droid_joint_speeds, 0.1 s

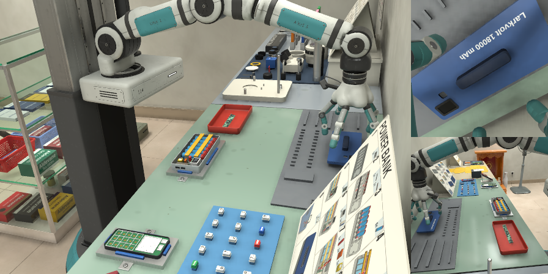R joints -5 65 44 0 71 -5, 790 65 827, 0 0 -100, 99 17 0, 112, tips 0 -63 147, 112 -36 130, 38 52 147, -38 52 147, -113 -36 129. Torso joints 597. Base. Camera 972 -1015 1343, -46 77 -44, 87 48 -7

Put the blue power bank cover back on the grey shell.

[0.00, 0.11, -0.01, -0.01, -0.09, 0.09, 0.36, 0.000, 0.041, 0.000, -0.021, 0.000, 0.021, -0.020, -0.030, 0.000, 0.020, -0.030, 0.000, 0.020, 0.010, 0.020, 0.000, 0.000, 0.000, 0.00]
